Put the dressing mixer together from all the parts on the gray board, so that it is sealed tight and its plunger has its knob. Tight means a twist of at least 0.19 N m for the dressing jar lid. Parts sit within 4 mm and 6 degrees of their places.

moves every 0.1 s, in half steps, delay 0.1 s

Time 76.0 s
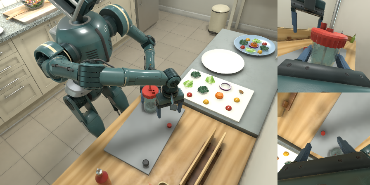C545 R524691399500600500404500472084e457608380 L504690424496500400400501504071e505686553

R506556497500498500497e513526507
R504546500
R502538498500498500497
R502524498
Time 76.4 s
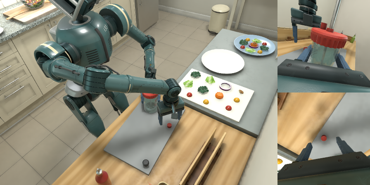C545 R525701399500600500404500470078e459614381 L504690424496500400400501504071e505686553

R500514502500500498497
R500506502
R500502500498500500497
hold
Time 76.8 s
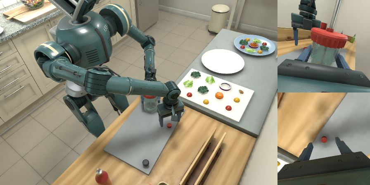C545 R525702399501600500404501470072e459615382 L504690424496500400400501504071e505686553

R500500500500500500497
hold
R500500500500500500497
hold
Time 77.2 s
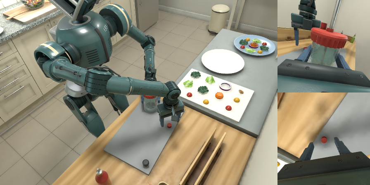C545 R525702399501600500404501470066e460615382 L504690424496500400400501504071e505686553

R500500500500500500497
hold
R500500500500500500497
hold
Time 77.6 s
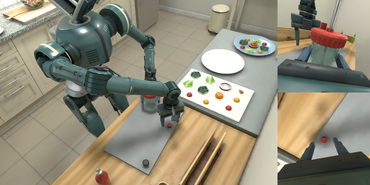C545 R525702399501600500405501470060e460615382 L504690424496500400400501504071e505686553

R500500500500500500497
hold
R500498500500500500497
hold
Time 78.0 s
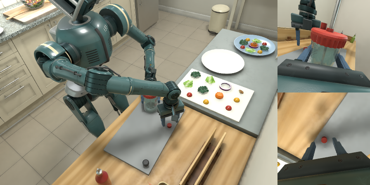C545 R525702399501600500405501470054e460615382 L504690424496500400400501504071e505686553

R500500500500500500497
hold
R500500500500500500497
hold
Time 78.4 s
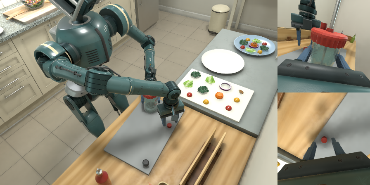C545 R525702399501600500405501470048e460615382 L504690424496500400400501504071e505686553

R500500500500500500497
hold
R500500500500500500497
R498502500500500500489
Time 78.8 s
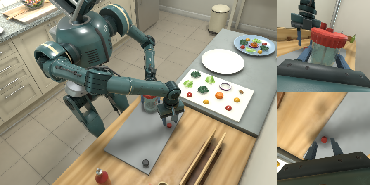C545 R525702399501600500405501470042e460615382 L504690424496500400400501504071e505686553

R498506500
R498512500
R498516500
R498520500
